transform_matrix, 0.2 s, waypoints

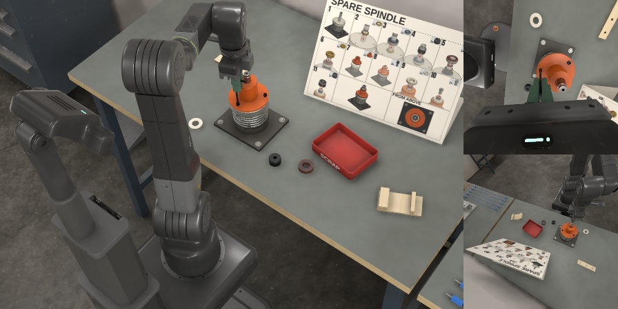R 420 123 195, 0 0 -100, 94 34 0, 4. Base. Camera -405 -671 1349, 43 45 -78, 64 -77 -9
matrix: -0.344 0.939 -0.002 0.420 0.939 0.344 0.001 0.123 0.002 -0.002 -1.000 0.195; gripper: 0.004
base: 0.000 0.000 0.000

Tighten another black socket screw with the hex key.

matrix: 0.146 0.989 -0.002 0.417 0.989 -0.146 0.002 0.123 0.002 -0.002 -1.000 0.194; gripper: 0.000
